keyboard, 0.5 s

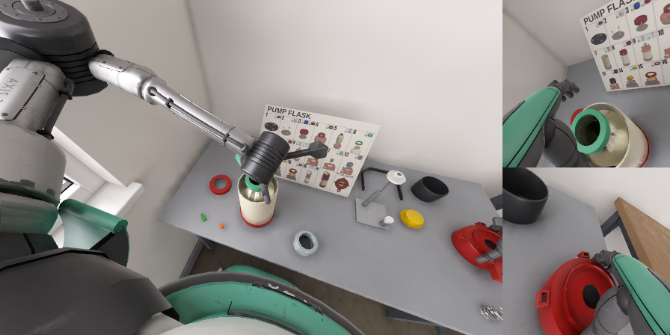R 751 605 138, 1 100 0, 79 -1 62, 96, tips 15 -27 115, 22 118 116, 4 118 118, -13 116 117, -28 111 98. L 16 387 267, 3 100 -2, 20 -2 -98, 96, tips 15 33 110, 21 -126 111, 4 -126 112, -13 -126 109, -30 -120 89. Base. Head 19 48. Camera 1344, -2 79 61, 100 2 0

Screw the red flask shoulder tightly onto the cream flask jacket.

R> r9 thumb 0 12 2 index 0 -8 2 middle 0 -6 2 ring 1 -4 1 little 0 -2 2
